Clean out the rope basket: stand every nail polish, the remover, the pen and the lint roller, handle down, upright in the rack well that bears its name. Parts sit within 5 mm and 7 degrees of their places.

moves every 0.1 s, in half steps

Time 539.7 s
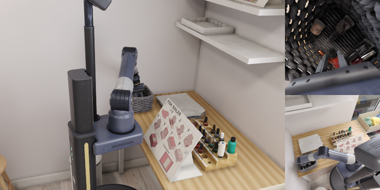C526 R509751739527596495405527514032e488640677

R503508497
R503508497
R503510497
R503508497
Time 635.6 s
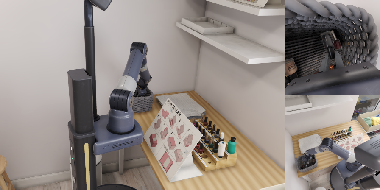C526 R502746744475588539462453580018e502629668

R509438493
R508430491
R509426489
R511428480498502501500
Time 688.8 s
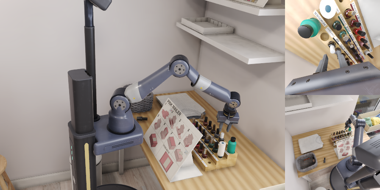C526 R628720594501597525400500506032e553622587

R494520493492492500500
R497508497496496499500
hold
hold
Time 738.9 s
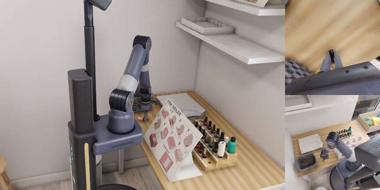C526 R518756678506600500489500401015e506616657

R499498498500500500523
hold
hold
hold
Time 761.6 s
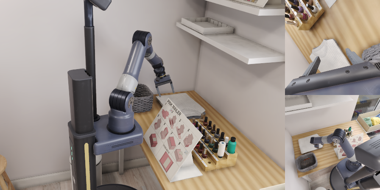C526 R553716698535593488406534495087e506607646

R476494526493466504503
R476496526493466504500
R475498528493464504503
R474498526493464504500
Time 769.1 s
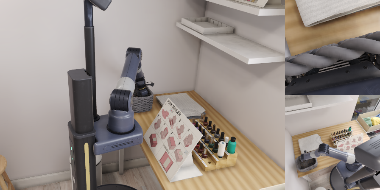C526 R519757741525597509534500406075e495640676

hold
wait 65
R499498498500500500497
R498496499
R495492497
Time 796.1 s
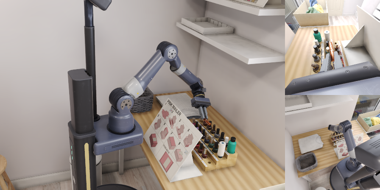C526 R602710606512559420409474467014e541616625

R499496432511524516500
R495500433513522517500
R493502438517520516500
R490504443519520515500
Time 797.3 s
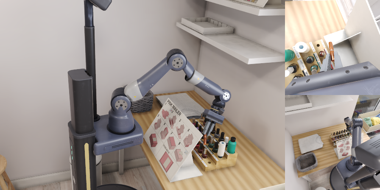C526 R597716574462585462413454485014e550618595

R491518482533512505500
R494520487532510503500
R495520491534510501500
R497518490535510498500
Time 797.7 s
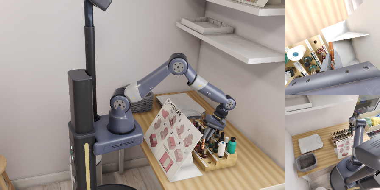C526 R596721571457590488413456480014e552620586

R501514489536510494500
R504512491535510492500
R506510490535510492500
R511506487534512488500
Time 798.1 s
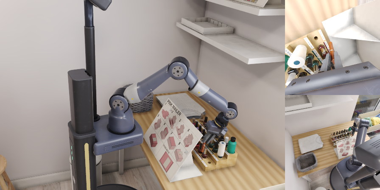C526 R597724569462591516409466476014e552622576

R514502484534512486500
R516500483533510484500
R517500481530510481500
R519498478527510480500
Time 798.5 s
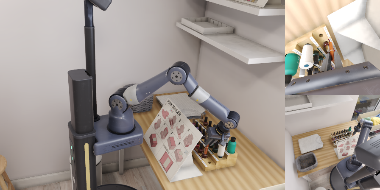C526 R600724566473588538405480477014e550625567

R518498476524510481500
R515506479518508484500
R510514485515508487500
R506524490510506491500
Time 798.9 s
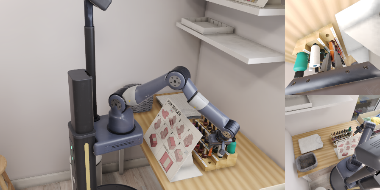C526 R604726561488583555402498483014e550628559

R503534495
R500536500
R499532502499500498500
R499524502
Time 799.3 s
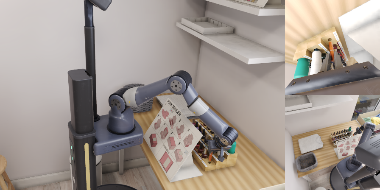C526 R605733560491582557401500484014e551632557

R498514501
hold
hold
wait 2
R498500501
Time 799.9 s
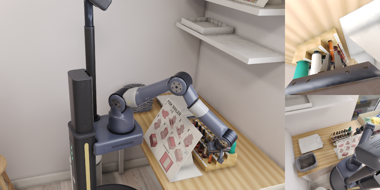C526 R605735560491582556401500484014e552633557

R499500502
hold
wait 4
R496500501
R496504501
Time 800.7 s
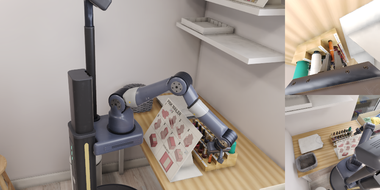C526 R605736560491582556401500484014e552633557

R498506501
R500508500
R500506500
R499506502
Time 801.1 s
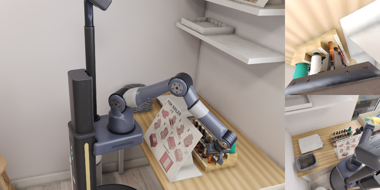C526 R605737560491582556401500484014e553634557

R498508501
R498508501
R498508501
R498508501
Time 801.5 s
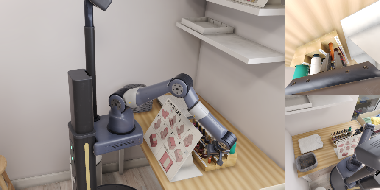C526 R605739560491582556401500484014e553636556

R498508501
R500508500
R500508500
R498506501
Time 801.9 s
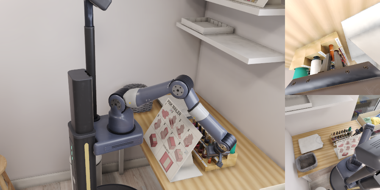C526 R605741560491582556401500484014e554637556

R498506501
R498508501
R498508501
R498508501
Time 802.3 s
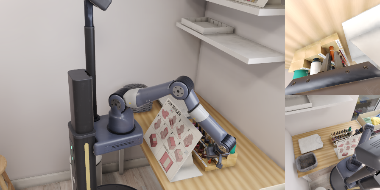C526 R605743560491582556401500484014e554638556

R498506501
R498498501
hold
hold
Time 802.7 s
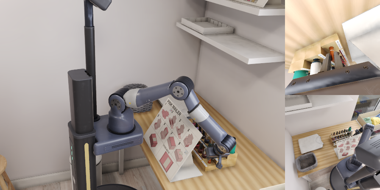C526 R605744560491582556401500484014e554638556

hold
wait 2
R498498501500500500515
R498498501501500502508
hold
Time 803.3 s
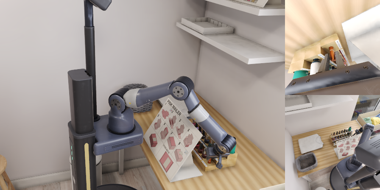C526 R605743560491582556401500484022e554639556

hold
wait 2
R499494498
R499488496
R500482494499500498504
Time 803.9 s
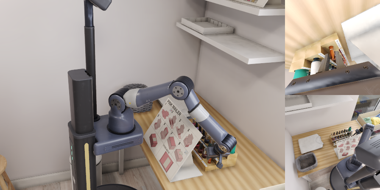C526 R605742559490582557401500484022e554638556

R500474494
R500466492500500500505
R500458492
R501452489500500500509
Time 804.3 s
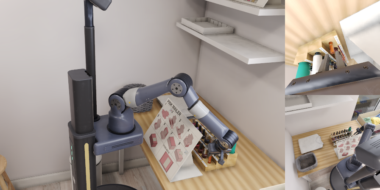C526 R605734558491582556401500484022e552635556

R502444491
R504438493500500500523
R507430496
R510424497500500500525
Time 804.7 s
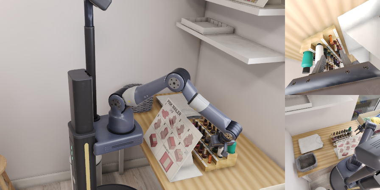C526 R607720556491582556401500484052e549629557

R512418499
R513418502502500499519
R511424503
R509436502500500500507
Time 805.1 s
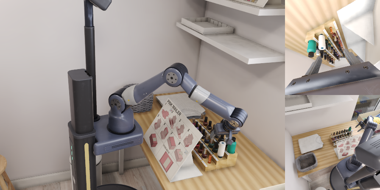C526 R609703556491582557401500484080e546623559

R506454500
R504470501
R502484501
hold
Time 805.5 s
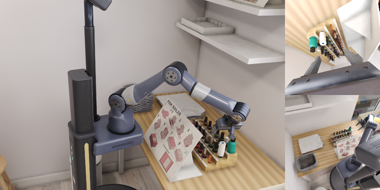C526 R611698556491582556401500484080e545622560

hold
hold
hold
hold
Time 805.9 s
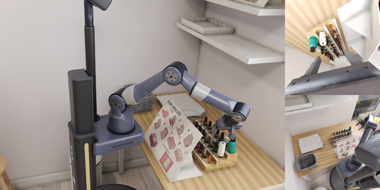C526 R611698556491582556401500484080e545622560

hold
hold
hold
hold
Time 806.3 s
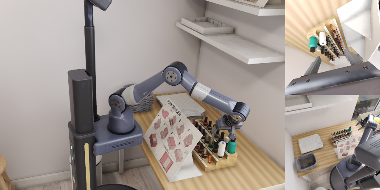C526 R611698556491582556401500484080e545622560

done
